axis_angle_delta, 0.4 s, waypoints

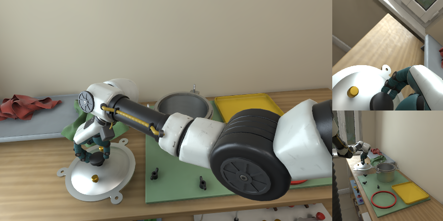R 620 -130 874, 0 0 -100, 79 61 0, 36, tips 15 21 124, 24 73 126, 6 72 125, -10 43 56, -22 42 51. Base. Camera 233 46 1321, 46 -63 -62, -83 -56 -5

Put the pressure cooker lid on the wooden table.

position: 0.2 0.3 -2.9; rotation: 0.17 -0.94 -0.30 0.4; gripper: 2.1; thumb: 0.2 2.6 -0.8; index: -0.2 -1.5 -0.4; middle: 0.0 -1.1 -0.4; ring: 0.0 0.0 0.0; little: 0.0 0.0 0.0
base: 0.0 0.0 0.0
